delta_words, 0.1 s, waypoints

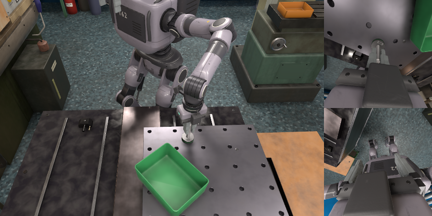R -224 449 1054, 0 100 0, -73 0 68, 94. L 105 707 576, -1 100 1, -94 0 -35, 13. Camera 769, 0 72 70, 100 -1 0

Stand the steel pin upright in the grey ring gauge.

R right 0 L down 8 tipnear 1 close 13
